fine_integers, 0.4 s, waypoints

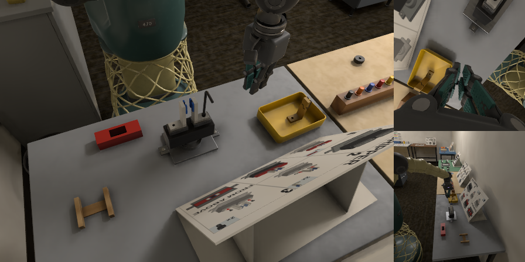R 645 195 124, 0 0 -100, -92 -38 0, 9. Camera 1069 -88 601, -55 17 -81, 30 96 0
64473,19549,12360,-26077,17449,-45,869

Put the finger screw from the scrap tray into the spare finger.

60603,11791,14988,-26123,17495,-6,18
